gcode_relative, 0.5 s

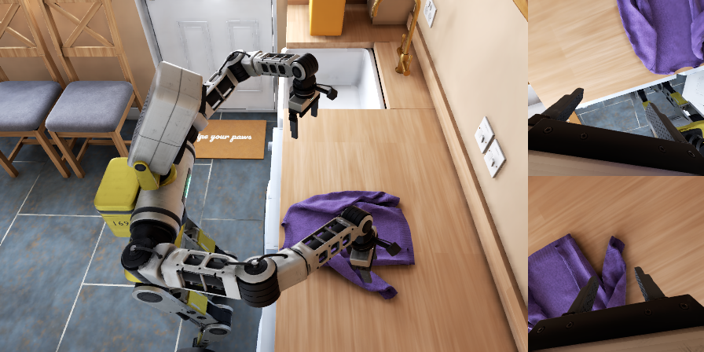R 618 -149 1006, 30 -11 -95, -31 -95 1, 64. L 442 274 1153, 4 -3 -100, -54 -84 0, 110. Base. Camera 387 -644 1998, -6 64 -77, 100 4 -4

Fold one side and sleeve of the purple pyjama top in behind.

T1 G91 G1 X36.5 Y-10.5 Z-39.6 A-2.5 B-8.5 C-13.8 S59.1
